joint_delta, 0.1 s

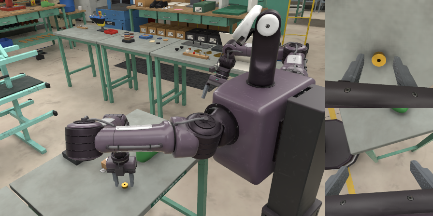R joints 100 68 -100 90 -77 31 25, 491 -306 158, 0 50 -87, 100 0 0, 110. L joints 104 61 -125 111 -66 -2 94, 419 296 24, 0 0 -100, -69 -73 0, 51. Torso joints 697. Base. Camera -341 675 820, 69 -54 -48, -64 -77 -5

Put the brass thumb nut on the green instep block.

L488495498493512495497490 B500500500
